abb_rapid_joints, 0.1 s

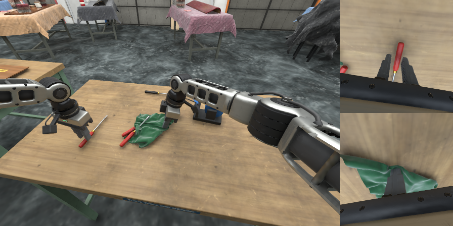R joints 73 0 -84 44 89 -73 -52, 538 42 866, -6 28 -96, -100 -6 4, 0. L joints 98 59 -121 93 93 -66 17, 451 347 885, 0 0 -100, 26 97 0, 24. Torso joints 442. Base. Camera 122 4 1321, 73 3 -68, 5 -100 0
T_ROB_R: MoveAbsJ [73.1,-0.3,-84.3,43.9,88.7,-73.3,-51.9], vmax, fine, tool0;
T_ROB_R: g_MoveTo 0.0;
T_ROB_L: MoveAbsJ [98.3,59.0,-121.3,92.6,93.5,-65.8,16.8], vmax, fine, tool0;
T_ROB_L: g_MoveTo 23.7;
Set_torso [442.5];
Set_base [0.0,0.0,0.0];

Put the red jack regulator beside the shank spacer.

T_ROB_R: MoveAbsJ [72.5,-0.8,-84.5,42.6,88.7,-73.1,-52.6], vmax, fine, tool0;
T_ROB_R: g_MoveTo 0.4;
T_ROB_L: MoveAbsJ [100.1,58.7,-120.1,94.4,93.8,-68.3,15.6], vmax, fine, tool0;
T_ROB_L: g_MoveTo 27.7;
Set_base [-0.1,0.1,0.0];
